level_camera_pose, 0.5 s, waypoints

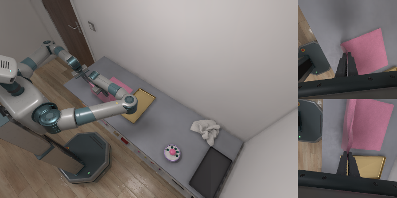R -370 1080 774, 8 99 11, 63 -14 76, 5. L -564 1082 932, 10 99 11, 78 -15 61, 5. Base. Camera 1283, -1 83 56, 100 1 0
R408770444508599511563486576005 L359770483510599511578485561005 B500500500

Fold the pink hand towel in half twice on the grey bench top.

R416768453507599508563489577004 L367769493508599509574488566003
